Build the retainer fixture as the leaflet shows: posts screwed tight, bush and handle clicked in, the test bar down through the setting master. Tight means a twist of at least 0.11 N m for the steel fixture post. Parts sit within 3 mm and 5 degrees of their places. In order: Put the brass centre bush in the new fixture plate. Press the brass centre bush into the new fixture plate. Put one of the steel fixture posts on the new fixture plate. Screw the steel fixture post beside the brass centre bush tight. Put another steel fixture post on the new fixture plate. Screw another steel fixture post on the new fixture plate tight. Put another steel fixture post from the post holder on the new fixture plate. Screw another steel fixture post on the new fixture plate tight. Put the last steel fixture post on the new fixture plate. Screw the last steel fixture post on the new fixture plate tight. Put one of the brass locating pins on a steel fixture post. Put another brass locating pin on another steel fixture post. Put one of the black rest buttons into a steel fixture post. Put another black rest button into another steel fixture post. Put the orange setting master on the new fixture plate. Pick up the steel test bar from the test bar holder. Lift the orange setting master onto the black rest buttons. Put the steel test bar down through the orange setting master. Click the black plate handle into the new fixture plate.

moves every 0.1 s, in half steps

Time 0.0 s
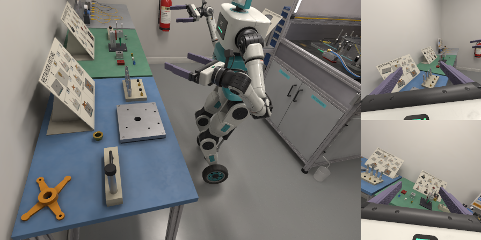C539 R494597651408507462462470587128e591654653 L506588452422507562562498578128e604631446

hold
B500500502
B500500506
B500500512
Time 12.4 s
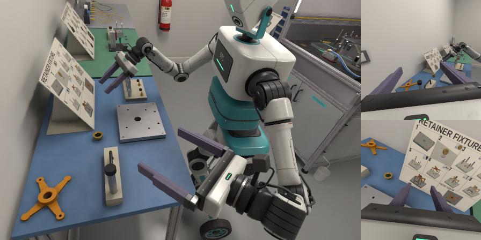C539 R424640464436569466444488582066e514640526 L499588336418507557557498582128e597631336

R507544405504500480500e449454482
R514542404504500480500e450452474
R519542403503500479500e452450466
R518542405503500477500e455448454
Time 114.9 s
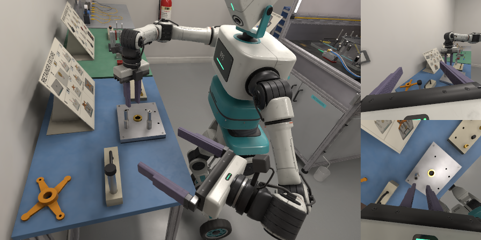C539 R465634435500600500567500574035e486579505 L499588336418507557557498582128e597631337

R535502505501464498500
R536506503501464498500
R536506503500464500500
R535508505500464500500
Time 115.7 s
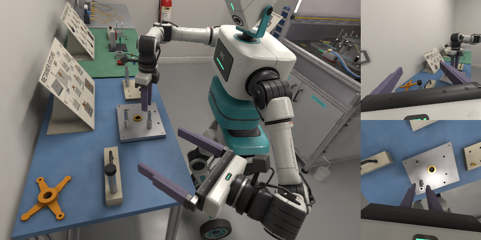C539 R479638436500600501517499598035e486582509 L499588336418507557557498582128e597631337

R517524501500464500500
R513528501500464500500
R511530500500464500500
R506532501500464500500
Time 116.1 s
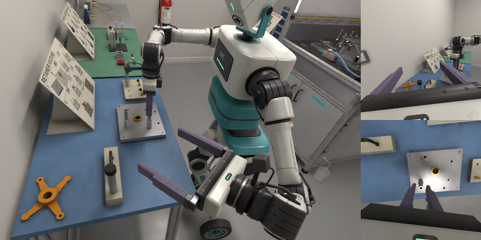C539 R482644436499600501490499599035e486585510 L499588336418507557557498582128e597631337

R502536501501464498500
R500534500501468498500
R500530500500472500500
R500520500497480501500
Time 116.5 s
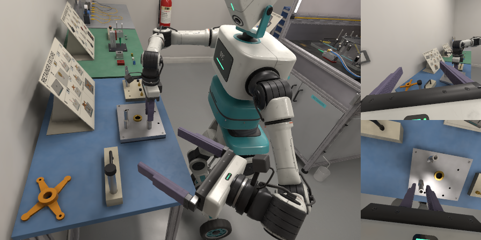C539 R482652436500600501467499594035e486589511 L499588336418507557557498582128e597631337

hold
R500502500500500500500
hold
hold
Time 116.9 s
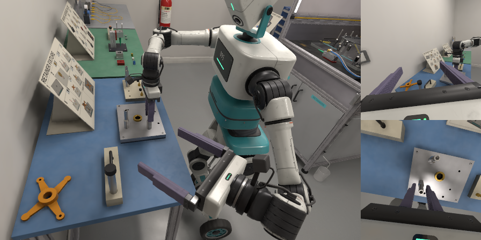C539 R482652436500600500466500594035e486589511 L499588336418507557557498582128e597631337

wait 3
R500498500500498500465
R500498500498504499500
R500498500498538499500
R500500500500572500500
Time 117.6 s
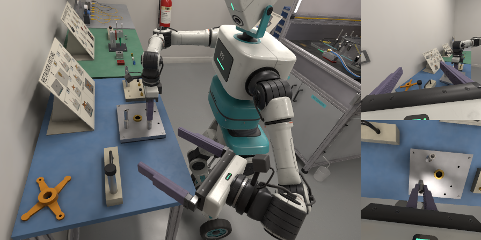C539 R482652436500600500484500599016e486590511 L499588336418507557557498582128e597631337

R500500500500588500500
R500500500500592500500e502516496
R500500500500592500500
R501500498500592500500
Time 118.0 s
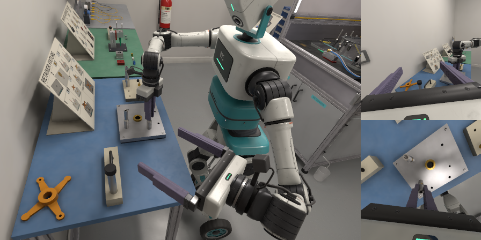C539 R482652436500600500549500587015e487592511 L499588336418507557557498582128e597631337

R500500500500592500500
R500500500498594499500
R501500498500592500500
R500500500500586500500
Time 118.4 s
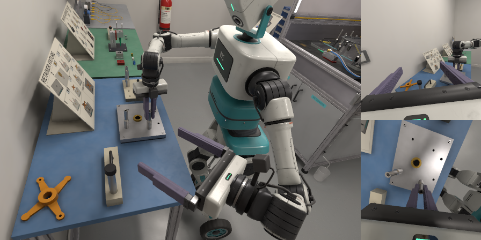C539 R482652436500600500593500537016e487594511 L499588336418507557557498582128e597631337

R500500500500554500500
R499500502500520500500
hold
R499500502500502500500
R498500504500502500518
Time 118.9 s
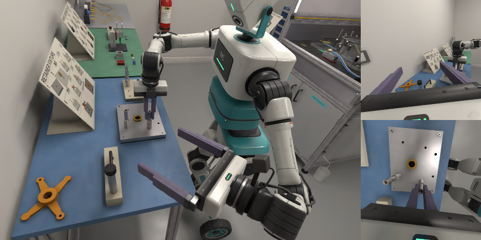C539 R482652436500600500598500522016e487594510 L499588336418507557557498582128e597631337

hold
hold
hold
hold
R501500498
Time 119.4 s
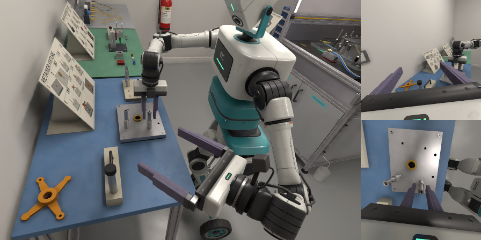C539 R482652436500600500598500521034e487594511 L499588336418507557557498582128e597631337

R501496498500498500500
R500478500500492500500
R500454500500484500500
R500434504500474500500
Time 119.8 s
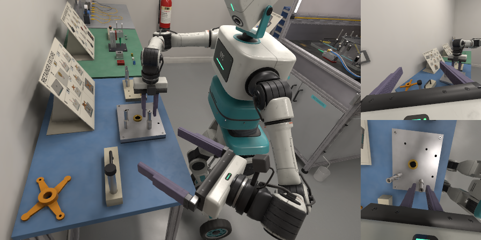C539 R482647436500600500596500527034e487592510 L499588336418507557557498582128e597631337

R495424511500466500500e494430508
R485434528500464500500e497420527
R477452547500464500500e501442547
R471474566501464498500
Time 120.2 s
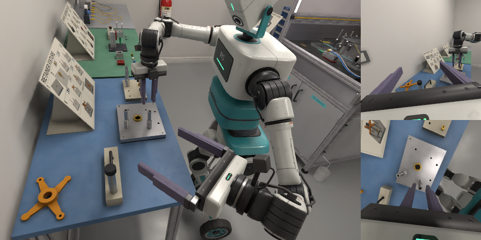C539 R479633442500600500586501551034e486578516 L499588336418507557557498582128e597631337

R463490580501464498500
R458496586500464500500
R459500589500464500500
R459500589502464501500
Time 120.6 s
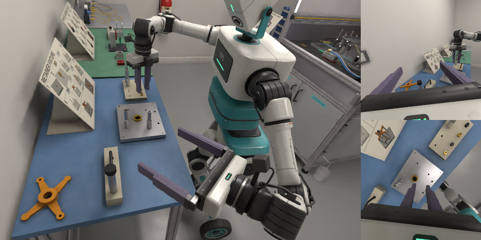C539 R470631460500600499568500573034e488578532 L499588336418507557557498582128e597631336

R457498588502464501500
R457498588501464498500
R459500589501464498500
R459500589502464501500
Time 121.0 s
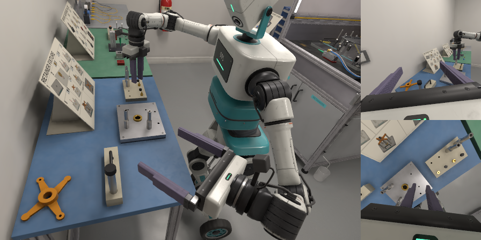C539 R461631480501600500546500589034e493579546 L499588336418507557557498582128e597631337

R457498588501464503500
R457498588500464500500
R459498587500464500500
R459498587502464501500
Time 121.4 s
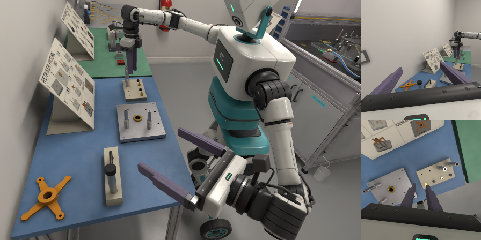C539 R452631499501600499521500598034e498580556 L499588336418507557557498582128e597631337

R458500586502464501500
R459506583502464501500
R465516574500464500500
R473534556499464502500
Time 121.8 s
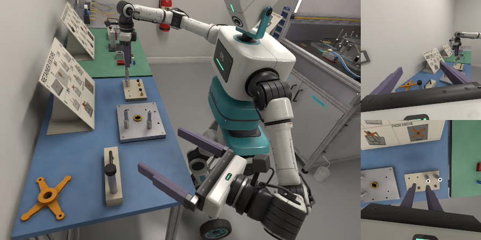C539 R443632517501600500493500600034e502580561 L499588336418507557557498582128e597631337

R481554538501464503500
R491572520502466501500
R496578505502468501500
R500566500500474500500
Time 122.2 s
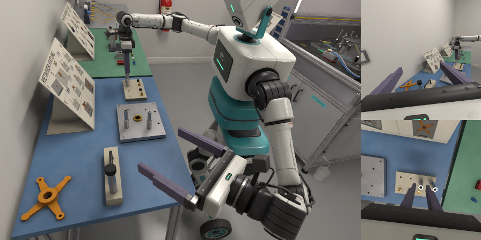C539 R441647522501600500468500595034e503586563 L499588336418507557557498582128e597631337

R500546500499482502500
R500524500499492502500
hold
hold
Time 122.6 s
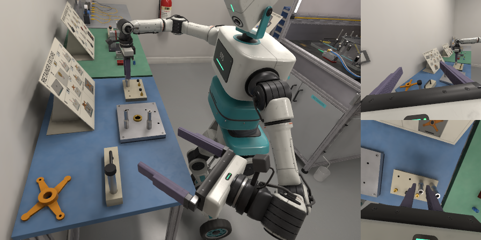C539 R441653522500600500460500592034e504588563 L499588336418507557557498582128e597631337

hold
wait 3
R498500499500500500466
Re500492500
R498500499500498500500
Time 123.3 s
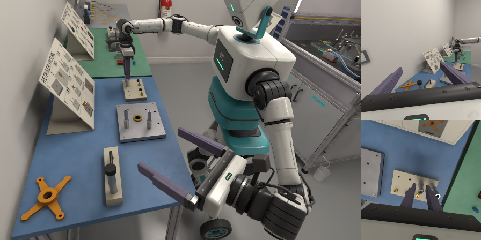C539 R440653522500600500460500592025e504588563 L499588336418507557557498582128e597631337

hold
hold
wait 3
R500484500
R501468498500498500500
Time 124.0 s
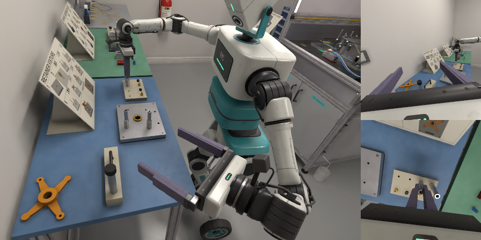C539 R440652522500600500460500591016e504587563 L499588336418507557557498582128e597631337

R504462480500486500500
R507468459500474500500
R508478458500466500500
R506488466500464500500
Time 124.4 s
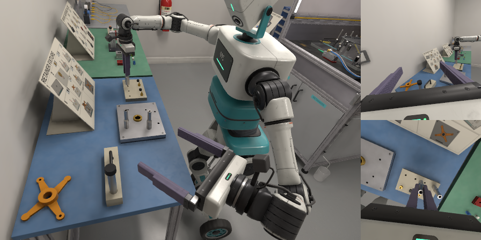C539 R441645516500600500445500583016e502585561 L499588336418507557557498582128e597631337

R507494470500462500500
R507496470500462500500
R506496466500464500500
R508498462500464500500
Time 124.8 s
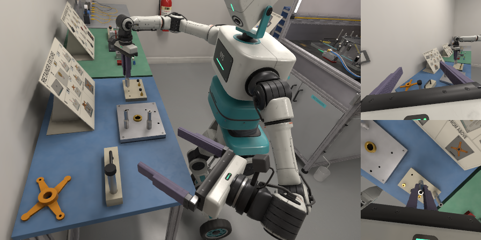C539 R443645509500600500423500564016e500585558 L499588336418507557557498582128e597631337

R509498460500462500500
R510498458500462500500
R509498456500462500500
R509500454500464500500
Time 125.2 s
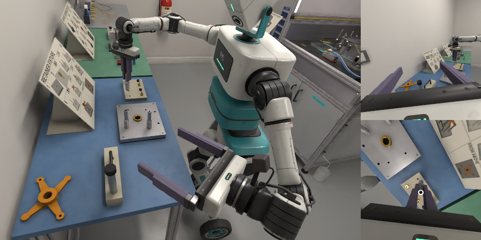C539 R445645500500600500408500540016e497585553 L499588336418507557557498582128e597631337

R510500452500464500500
R510500452500462500500
R509498454500462500500
R509498454498464499500
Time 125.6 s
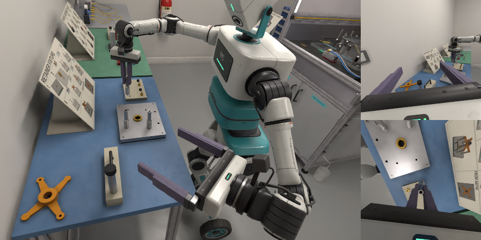C539 R447645489500600501401500512016e494585548 L499588336418507557557498582128e597631337

R509500456498464499500
R508500458500462500500
R509500460500462500500
R508500462500464500500
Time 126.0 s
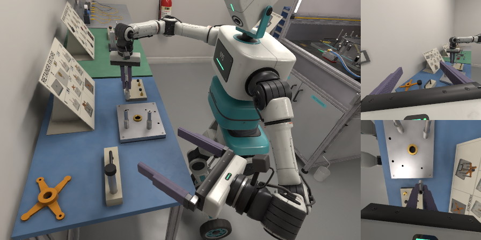C539 R449645480500600500401500483016e491585542 L499588336418507557557498582128e597631337

R506500466500464500500
R506500467500462500500
R506502467500464500500
R508504466500468500500
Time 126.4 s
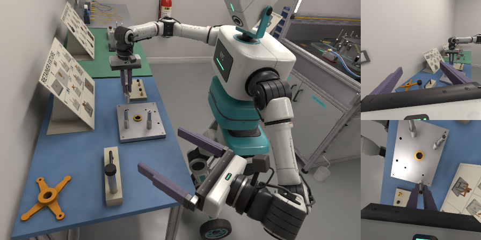C539 R450646473500600500410500457016e489585536 L499588336418507557557498582128e597631337

R508510466500474500500
R507514468500480500500
R504510480
R501502494
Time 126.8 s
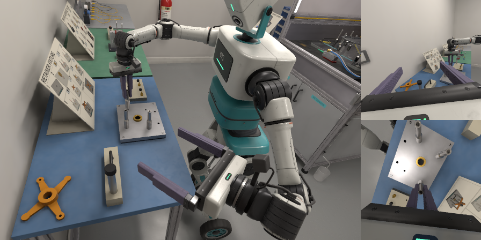C539 R452648466500600501417500444016e488586532 L499588336418507557557498582128e597631337

hold
hold
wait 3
R500504500500498500500
R500508500
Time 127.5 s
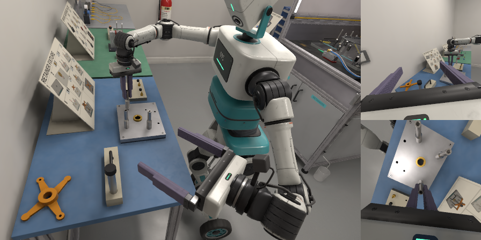C539 R452649466500600500418500443016e488586532 L499588336418507557557498582128e597631337

R500512500
R500510500
hold
R500502500
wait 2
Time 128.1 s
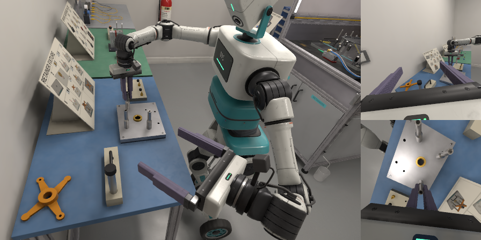C539 R452650466500600500418500443016e488587532 L499588336418507557557498582128e597631337

R500502500499544502500
R500502500499588502500
R500502500500602500500
R500502500500604500500
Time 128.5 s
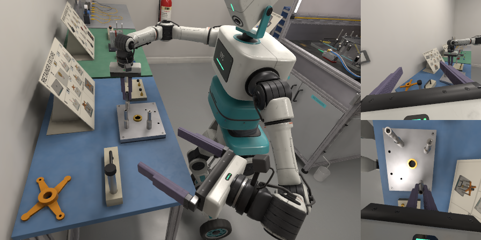C539 R452650466500600500400500491016e488588532 L499588336418507557557498582128e597631337

R500502500499604502500
R502502501500604500500
R502502501500604500500e501500503
R502502501500604500500
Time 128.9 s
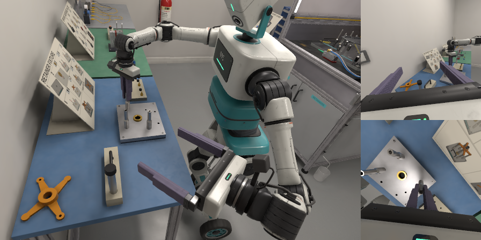C539 R452650466500600500424500565016e488588532 L499588336418507557557498582128e597631337

R503502499500604500500
R503502499500604500500
R503502499500604500500
R503502499500604500500
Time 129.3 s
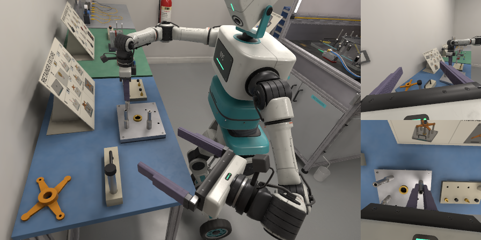C539 R451650466500600500492500600016e488589532 L499588336418507557557498582128e597631337

R503502499500604500500
R503502499500604500500
R503502499500604500500
R503502497500604500500
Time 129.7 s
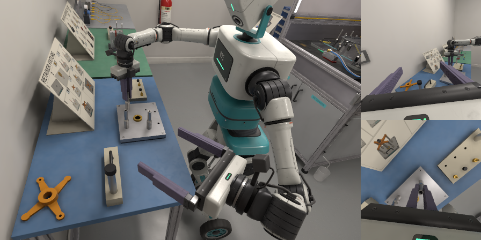C539 R451651467500600500566500576016e489590532 L499588336418507557557498582128e597631337

R503502497500604500500
R502502496500604500500
R502502496500604500500
R502502496500598500500
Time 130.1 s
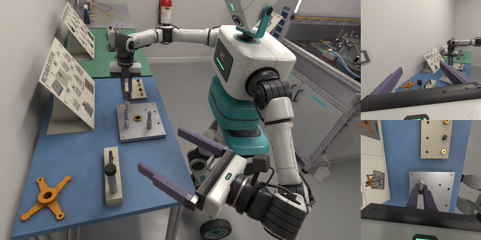C539 R452651467500600500600500506016e489592531 L499588336418507557557498582128e597631337

R502502496500562500500
hold
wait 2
R500498500500500500500
hold
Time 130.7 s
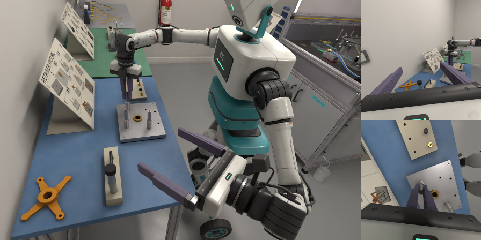C539 R452651467500600500598500479016e489593531 L499588336418507557557498582128e597631337

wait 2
R501502498500500500510
R502502496500492500507
R502504496500454500500
R502504496500412500500
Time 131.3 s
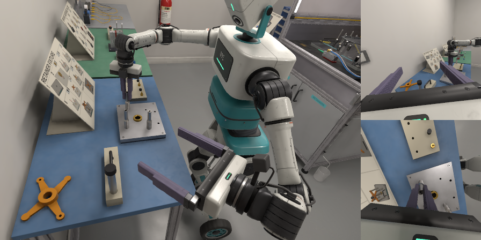C539 R452651467500600500600500492016e489592531 L499588336418507557557498582128e597631337

R502504496500394500500
R500500500500392500500
R499500502500392500500
R499500502500392500500
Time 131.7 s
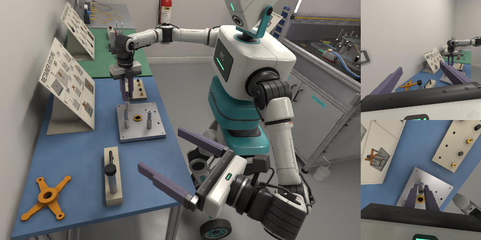C539 R452651466500600500574500567023e489591531 L499588336418507557557498582128e597631337

R500500500499392502500
R500500500499392502500
R500500500500392500500
R498500499500392500500
